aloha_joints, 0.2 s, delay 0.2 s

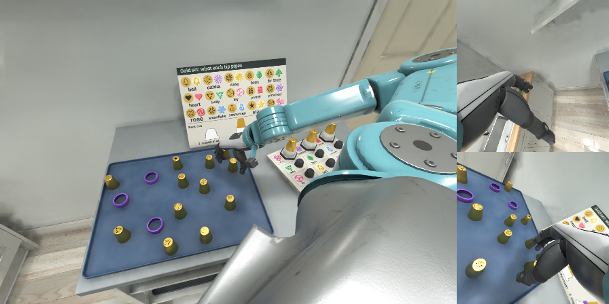R joints 92 100 -117 133 35 -42 58, 349 -392 926, 0 0 -100, 100 1 0, 64, tips 15 7 125, 21 86 126, 4 86 125. L joints 124 26 -54 65 67 -115 31, 520 226 1426, 0 0 -100, -100 0 0, 96, tips 15 12 123, 21 -106 124, 4 -106 125. Torso joints 349. Base. Head -52 46. Camera 103 -63 1406, 43 -55 -72, -79 -62 0
[2.158, 0.453, -0.940, 1.131, 1.177, -2.007, 0.545, 1.00, 0.015, 0.012, 0.123, 0.021, -0.106, 0.124, 0.004, -0.106, 0.125, 1.607, 1.737, -2.048, 2.329, 0.606, -0.738, 1.009, 0.67, 0.015, 0.007, 0.125, 0.021, 0.086, 0.126, 0.004, 0.086, 0.125, 0.349, 0.000, 0.000, 0.000, -0.907, 0.803]

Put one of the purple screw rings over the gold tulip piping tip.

[2.158, 0.453, -0.940, 1.130, 1.177, -2.006, 0.545, 1.00, 0.015, 0.012, 0.123, 0.021, -0.106, 0.124, 0.004, -0.106, 0.125, 1.565, 1.419, -2.048, 2.343, 0.491, -0.825, 1.193, 0.67, 0.015, 0.006, 0.125, 0.021, 0.086, 0.126, 0.004, 0.085, 0.125, 0.349, 0.000, 0.000, 0.000, -0.907, 0.803]
